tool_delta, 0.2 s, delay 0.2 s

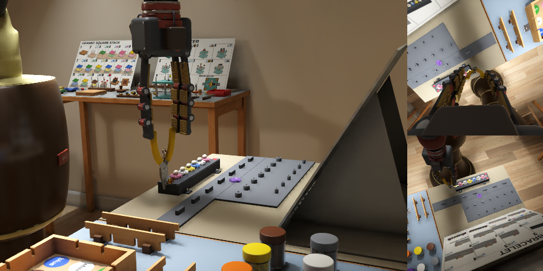R -70 150 811, -1 100 0, -78 -1 -63, 55. Camera 287, 0 21 98, 100 2 0

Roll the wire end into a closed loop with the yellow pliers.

R498492500500500434499
